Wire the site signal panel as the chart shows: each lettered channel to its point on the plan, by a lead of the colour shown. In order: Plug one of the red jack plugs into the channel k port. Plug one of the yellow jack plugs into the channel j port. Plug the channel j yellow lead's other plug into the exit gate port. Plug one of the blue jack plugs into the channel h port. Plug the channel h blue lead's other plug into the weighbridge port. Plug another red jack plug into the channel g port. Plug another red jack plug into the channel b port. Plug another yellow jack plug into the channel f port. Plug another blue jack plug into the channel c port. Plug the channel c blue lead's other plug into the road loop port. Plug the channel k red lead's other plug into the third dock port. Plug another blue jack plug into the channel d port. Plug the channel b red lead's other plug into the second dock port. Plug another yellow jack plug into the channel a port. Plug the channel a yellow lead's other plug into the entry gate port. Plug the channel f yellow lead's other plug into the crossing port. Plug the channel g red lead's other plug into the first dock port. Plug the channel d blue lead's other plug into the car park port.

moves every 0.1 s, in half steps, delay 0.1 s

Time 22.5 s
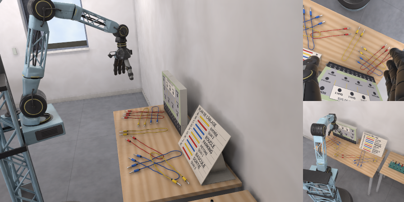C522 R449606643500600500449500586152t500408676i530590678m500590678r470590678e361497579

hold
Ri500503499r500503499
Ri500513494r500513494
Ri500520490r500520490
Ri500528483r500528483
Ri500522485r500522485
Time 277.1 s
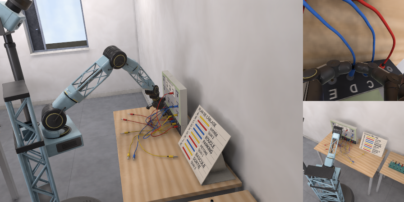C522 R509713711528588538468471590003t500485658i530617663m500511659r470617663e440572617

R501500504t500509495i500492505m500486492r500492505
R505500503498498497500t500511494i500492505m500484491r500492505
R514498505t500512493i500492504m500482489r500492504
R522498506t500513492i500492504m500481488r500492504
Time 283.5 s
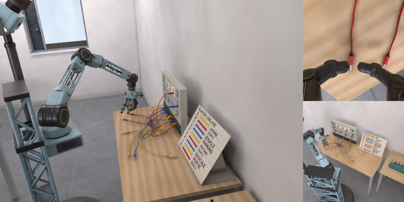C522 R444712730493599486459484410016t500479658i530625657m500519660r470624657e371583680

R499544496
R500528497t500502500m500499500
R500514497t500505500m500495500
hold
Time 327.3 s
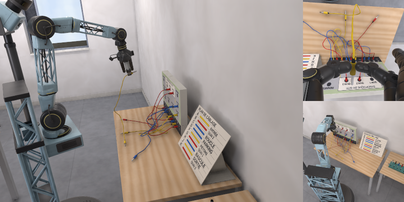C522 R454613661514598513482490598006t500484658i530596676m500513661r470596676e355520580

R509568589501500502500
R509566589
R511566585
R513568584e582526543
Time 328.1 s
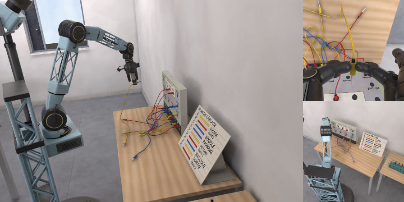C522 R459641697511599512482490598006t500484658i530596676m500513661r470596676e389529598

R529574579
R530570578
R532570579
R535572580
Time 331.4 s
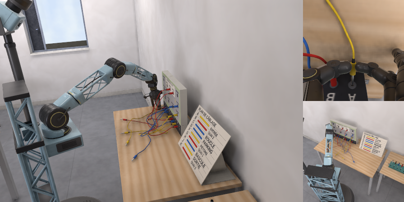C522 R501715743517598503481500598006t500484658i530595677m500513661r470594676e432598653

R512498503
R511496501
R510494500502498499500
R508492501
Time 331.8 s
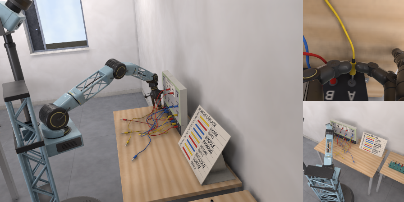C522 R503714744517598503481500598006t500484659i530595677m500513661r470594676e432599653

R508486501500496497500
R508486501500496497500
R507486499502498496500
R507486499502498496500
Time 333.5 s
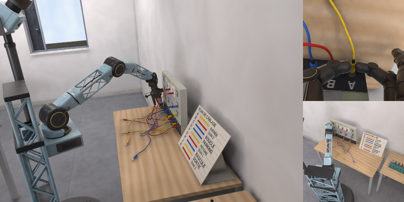C522 R506711744524597506476500597006t500484659i530595677m500513661r470594676e431596653

Rt500499500
R496500498t500498500m500502500
R492500499497502500500t500497500m500502500
R489500499495506497500t500498500m500502500
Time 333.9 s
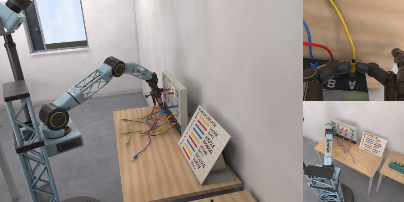C522 R506711744524597505477500597009t500482659i530595677m500514661r470594676e431595652

R484502500493508495500t500503499i500530480m500497499r500530480
R485508497491508495500t500507499m500494499
R488512497491508495500m500494499
R494512499491510495500t500502499m500498499r500509493
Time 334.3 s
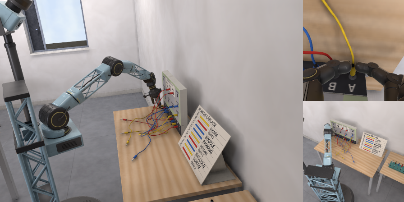C522 R503712743527596499482506598005t500484658i530620661m500513661r470620661e428595656

R498510501493508495500t500504497i500500501m500492495r500500501
R503506500i500494505m500493496r500497503
R507504499t500502499m500495498r500493506
R513502500i500494505r500495504
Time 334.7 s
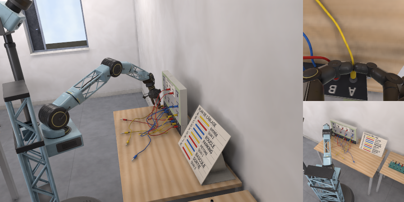C522 R503713743529595494486510599000t500487657i530620660m500510659r470622659e425598660

R520500502r500495504
R528500503
R537500504500500500500
R539500505
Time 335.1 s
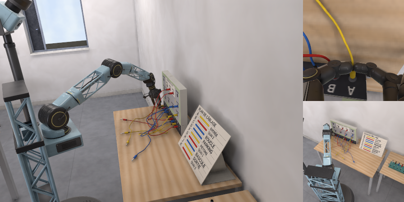C522 R504713744529595494486510599000t500486657i530616664m500509659r470616664e426599660

R531500504
R530500502t500501500i500502498m500499500r500502498
R530500502t500499501i500506495m500503501r500506495
Rt500497501i500508493m500506501r500508493
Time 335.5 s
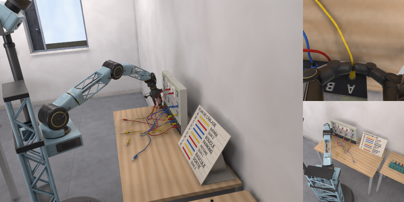C522 R506713745528596494486510599001t500485656i530617663m500509658r470617663e427602661

Rt500497502i500507494m500507502r500507494
hold
R527496499t500497504
R519496498
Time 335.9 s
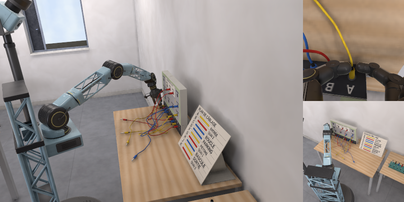C522 R506714745529596494487510599008t500484655i530624657m500515660r470624657e427603661

R511496494
R509498495t500497505
Rt500496505
R503502500t500497503
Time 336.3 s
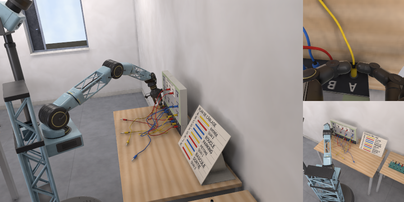C522 R507713744529595494487510599010t500483658i530625657m500516660r470624657e427601660

R500504500m500499500
R500502500t500497501m500500499
R497500500t500495500m500502500
R494496499m500503500
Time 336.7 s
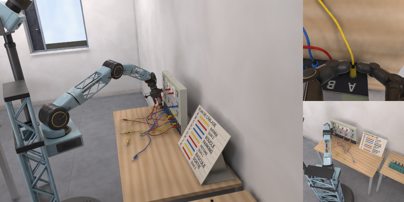C522 R507713744529595494487511599011t500481660i530625657m500516660r470624657e426602661

R486482498t500495499
R475466494500502500500t500498499e493464488
R458454482501510502500t500501499
R444452465502518503500t500503499
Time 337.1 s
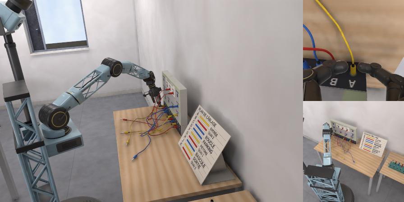C522 R502708744529595494488510599019t500477659i530625657m500519660r470624657e425597659

R434452448504524505500
R429456436504530505500
R425462427504532505500
R422466424504532505500
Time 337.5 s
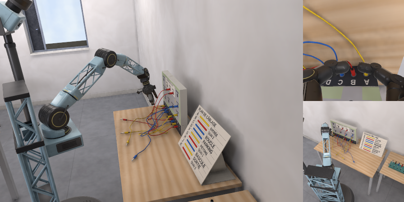C522 R489699733526596492506507600016t500479658i530625657m500519660r470624657e419580653

R424468422504532505500
R427470423504530505500
R427472423504530505500
R424472420502530506500
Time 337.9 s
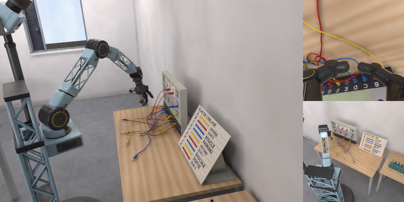C522 R473693718522597491526503596016t500479658i530625657m500519660r470624657e409562644

R426474418504530505500
R427478417504530505500
R428478414504532505500
R431480412504532505500
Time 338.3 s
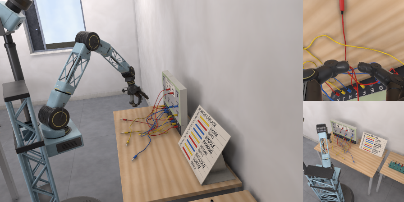C522 R457688701518598490546500589016t500479658i530625657m500519660r470624657e398548634

R438480411505534503500
R451484414507536502500
R466488418507538502500
R481494421507538502500
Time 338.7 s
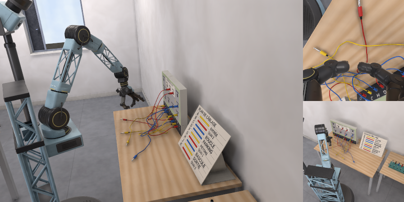C522 R445685684515598491566496575016t500479658i530625657m500519660r470624657e388537623

R493496429507538502500
R501498433507538502500
R509504434507536502500
R516508429507536499500
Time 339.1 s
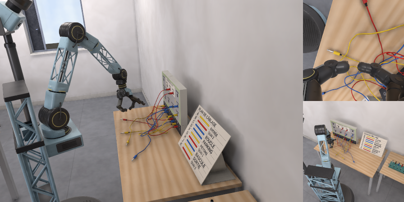C522 R444684669512599493584493554016t500479658i530625657m500519660r470624657e383532614

R519512424507536499500
R515514419509538498500
R510520409508538497500
R503526401508536497500
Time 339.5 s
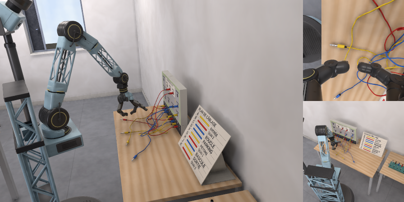C522 R447687653512599496595490529016t500479658i530625657m500519660r470624657e383530608

R499530394508534497500
R497534393506534495500
R493536397505532496500
R487538409505528496500
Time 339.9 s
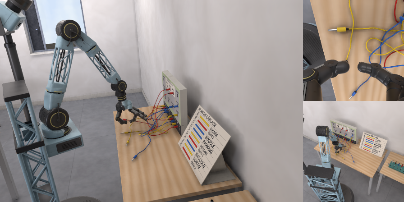C522 R446693632514599498599486504016t500479658i530625657m500519660r470624657e382528602

R490548426503522498500
R495558451500514497500
R499556476499506498500
R499542493
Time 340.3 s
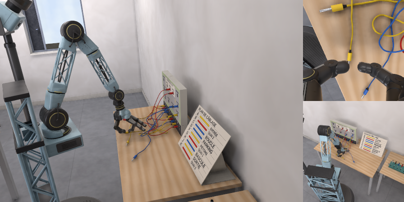C522 R445704619515599498598485491016t500479658i530625657m500519660r470624657e387529602

R499522498
R500508500500500500500
hold
R500498500
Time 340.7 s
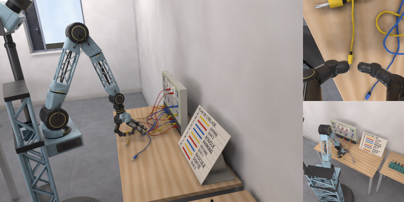C522 R445708618515599498598485490016t500479658i530625657m500519660r470624657e392532606

hold
hold
R499516498500504500500
R499534498500508500500
R499550498500510500500
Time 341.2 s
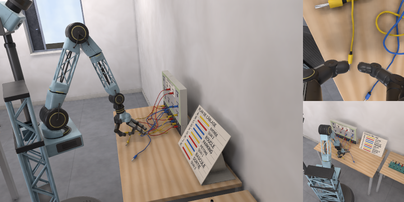C522 R445709618515599498598484489016t500479658i530625657m500519660r470624657e393533607

R500554500502508499500
R499544498502506499500
R500528500t500501500m500498500
R499512498t500504500m500495500
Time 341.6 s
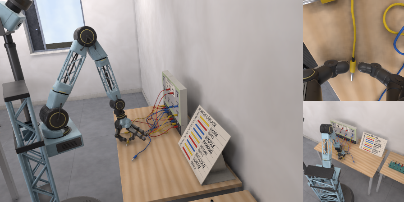C522 R445719618515599498597484484016t500479658i530625657m500519660r470624657e402539614

R500506500500500500500m500495500
R499500498t500505500m500495500
Rt500504500m500498500
R499500498t500501499i500499501m500495498r500499501
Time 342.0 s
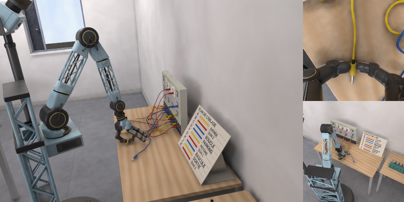C522 R444721618515599498597484483008t500483658i530625657m500515661r470624657e403541615

Rt500502498i500496504m500493497r500496504
R500496500t500502498i500495505r500495504
R500486500i500493505m500494497r500494505
R500472500t500503498i500498502r500495504
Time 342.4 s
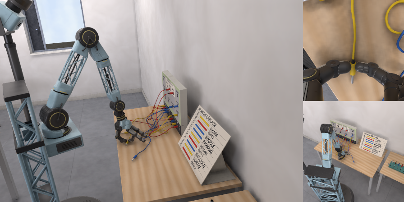C522 R444720618515599498597484483006t500483658i530623659m500512660r470622660e403540615

R500460500t500504498i500498501m500494497r500496503
R500454500i500496503m500493497r500496503
R498454501t500505497i500498502m500492496r500496503
R498470501
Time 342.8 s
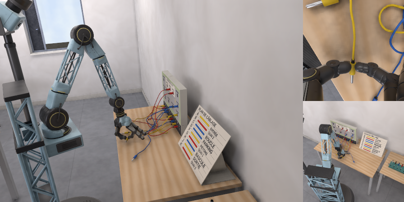C522 R444713618516599498597484483006t500483658i530616665m500512660r470616664e396535610

Rt500506497i500504497m500490495r500496503
hold
Rt500507496m500489494r500496502
Rt500508496i500499500m500488493r500497502
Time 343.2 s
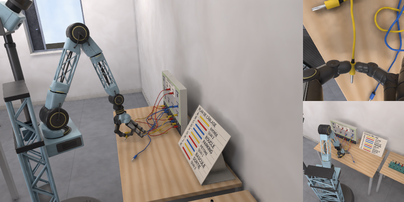C522 R444709618515599498597484483006t500483658i530616665m500512660r470612667e393533608

R501498502m500487493r500497502
R503492513500496500500
R503482526498492501500t500509495i500502498m500486492r500497502
R503470549497486500500m500485491r500496502
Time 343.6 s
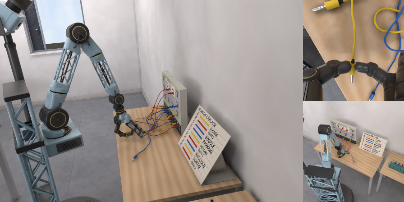C522 R444709619515599498597484484005t500483658i530610669m500512661r470608669e392533608

R504456570496478501500
R506446589496472501500t500511494i500504497m500484490r500496502
R505440598496468501500
R506440602496466501500t500511493i500503498m500482489r500497502e475490494
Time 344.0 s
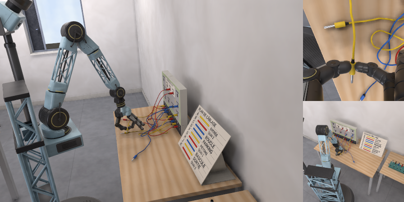C522 R445701632515599497599485499005t500483658i530608670m500512661r470604671e385531609

R508442601494462499500
R510448597493460501500t500512493i500503498m500481488r500497502
R507452599493454501500t500513492i500502499m500480487r500496502
R508456601494448499500
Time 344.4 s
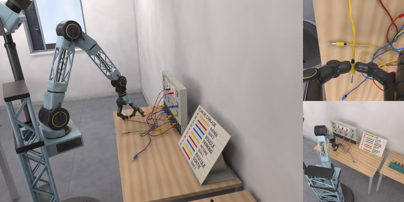C522 R447689652516599497596485525005t500484658i530608670m500512661r470601673e381529609

R511458601493444498500i500499500m500479487r500497501
R519464605493440498500r500497501
R527472609493440495500i500498501r500497501
R537482606496444495500i500494503m500479486
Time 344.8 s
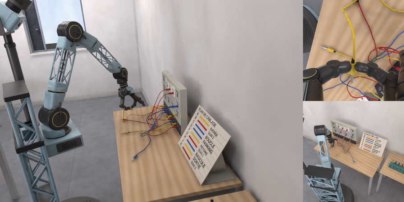C522 R449680673518598498578487561005t500484658i530608670m500512661r470597675e382531613

R545488602496446495500
R555496596496450495500i500494503
R564502595496454495500i500494503
R570506590499456496500
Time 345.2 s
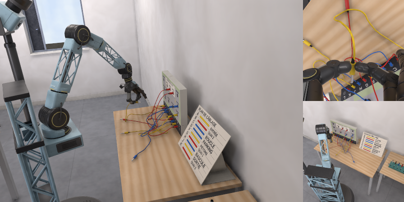C522 R459677695521598501549488587005t500484658i530602673m500512661r470595676e391537621

R576510588499458496500i500495502
R580518582501458494500
R581526581501458494500
R582534578502458496500
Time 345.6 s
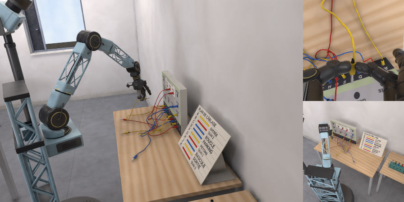C522 R474679713522597506520490598005t500484658i530596676m500512661r470595676e404548629

R584540571502460496500
R581542558502464496500
R575536548503470495500
R563526535503480495500
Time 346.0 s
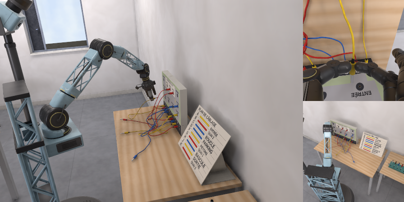C522 R491687727521597511491491599005t500484658i530595676m500512661r470595676e420563636

R549520523502488496500
R528512513
R517506505
hold
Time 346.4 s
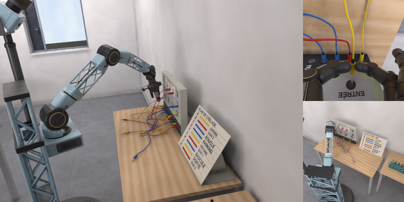C522 R501691733521597514481490598005t500484658i530595676m500512661r470595676e427573638

hold
hold
hold
hold
hold
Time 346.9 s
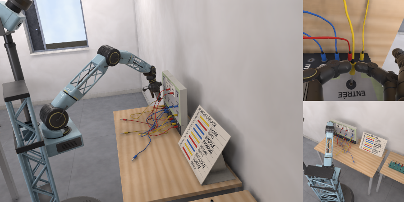C522 R502691733522597514481490598005t500484658i530595676m500512661r470595676e427573638

hold
R500498500
R503498500
R507498499
R510500500
R510500500
R510500500
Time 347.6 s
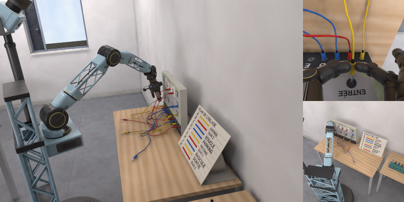C522 R503691733522597514481490598005t500484658i530595676m500512661r470595676e428574638

R510498500502500499500
R506494498
R503488498500500497500
R503486498500500497500
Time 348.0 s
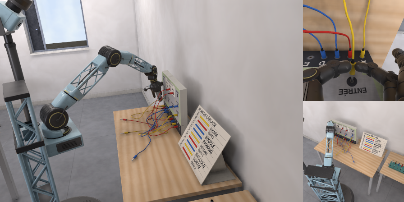C522 R505691733522596515481489598005t500484658i530595676m500512661r470595676e428574638

R503486498502498496500
R503486498502498496500
R504488499501498494500
R508494501501498494500
